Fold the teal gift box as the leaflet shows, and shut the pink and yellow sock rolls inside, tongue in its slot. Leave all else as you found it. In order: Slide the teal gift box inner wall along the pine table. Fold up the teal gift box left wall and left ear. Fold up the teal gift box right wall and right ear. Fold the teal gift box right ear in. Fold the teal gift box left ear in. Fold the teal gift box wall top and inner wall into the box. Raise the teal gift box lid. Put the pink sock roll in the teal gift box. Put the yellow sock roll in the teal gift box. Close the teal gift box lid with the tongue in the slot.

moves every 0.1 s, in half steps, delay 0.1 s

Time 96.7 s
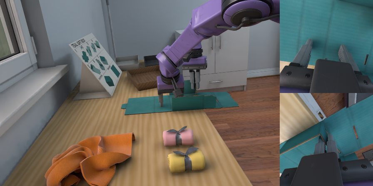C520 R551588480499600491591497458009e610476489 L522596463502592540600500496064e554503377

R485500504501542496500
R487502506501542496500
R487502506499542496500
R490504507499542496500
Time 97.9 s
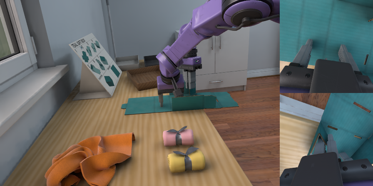C520 R546588482500600490550492414010e608478486 L522596463502592540600500496064e554503377

hold
hold
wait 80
R499504502500496500500
R500504500500490500500
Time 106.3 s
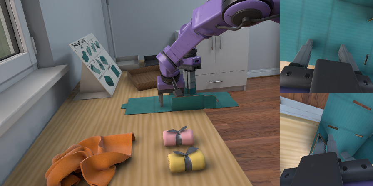C520 R546588482500600490548492413009e608478486 L522596463502592540600500496064e554503377

R502502499501482502500
R503502497501474502500
R505502494501468504500
R509502493501462504500
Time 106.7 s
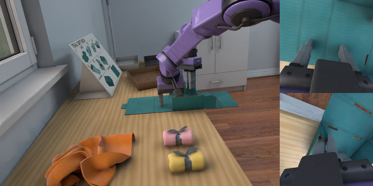C520 R546588482500600491558492419009e608478487 L522596463502592540600500496064e554503377

R509502493501460504500
R509502493499458504500
R509502493499458504500
R511500495499458504500
